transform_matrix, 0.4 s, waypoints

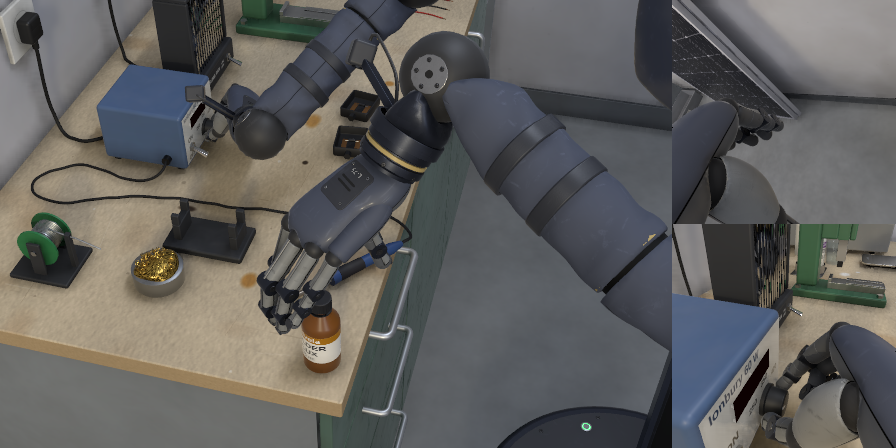R 436 -644 38, 30 -59 -75, -68 -68 26, 11, tips 15 29 125, 15 65 126, 6 44 74, -10 41 66, -22 39 59. L 573 -12 316, 0 0 -100, -100 0 0, 96, tips 15 12 123, 21 -106 124, 4 -106 125, -13 -107 122, -28 -104 102. Camera 861 527 941, -36 -65 -67, -87 49 -1
right matrix: 0.667 -0.682 0.301 0.436 -0.434 -0.684 -0.587 -0.644 0.606 0.260 -0.752 0.038; gripper: 0.011; thumb: 0.015 0.029 0.125; index: 0.015 0.065 0.126; middle: 0.006 0.044 0.074; ring: -0.010 0.041 0.066; little: -0.022 0.039 0.059
left matrix: 0.000 -1.000 0.000 0.573 -1.000 0.000 0.000 -0.012 0.000 0.000 -1.000 0.316; gripper: 0.096; thumb: 0.015 0.012 0.123; index: 0.021 -0.106 0.124; middle: 0.004 -0.106 0.125; ring: -0.013 -0.107 0.122; little: -0.028 -0.104 0.102

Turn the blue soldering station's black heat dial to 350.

right matrix: 0.640 -0.692 0.334 0.435 -0.462 -0.694 -0.552 -0.645 0.614 0.199 -0.764 0.038; gripper: 0.000; thumb: 0.019 0.064 0.110; index: 0.021 0.033 0.111; middle: 0.006 0.044 0.069; ring: -0.010 0.041 0.061; little: -0.020 0.039 0.054
left matrix: 0.000 -1.000 0.000 0.573 -1.000 0.000 0.000 -0.013 0.000 0.000 -1.000 0.316
